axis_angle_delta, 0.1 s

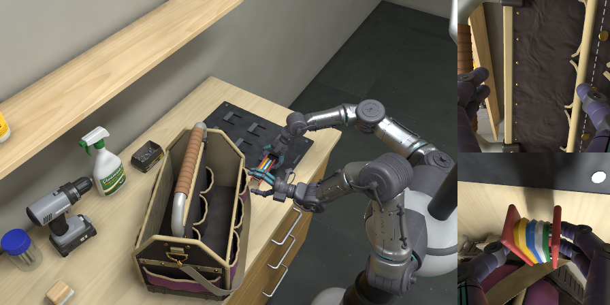R 481 -78 84, 29 41 -86, -95 2 -31, 31, tips 0 -20 95, 8 22 96, -8 21 96. L 413 146 261, 97 20 -11, -11 -2 -99, 66, tips 0 39 96, 8 -38 97, -8 -38 97. Camera 100 733 1104, 37 -56 -74, -83 -56 1

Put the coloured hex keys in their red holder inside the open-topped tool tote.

right position: 0.0 0.0 1.8; rotation: 0.89 -0.43 0.13 0.1; gripper: 1.6; thumb: 0.0 3.3 -2.1; index: 0.0 -3.2 -1.5; middle: 0.0 -3.1 -1.4
left position: 0.0 0.1 1.8; rotation: 0.10 -0.98 -0.14 0.1; gripper: 6.6; thumb: 0.0 0.0 0.0; index: 0.0 0.0 0.0; middle: 0.0 0.0 0.0
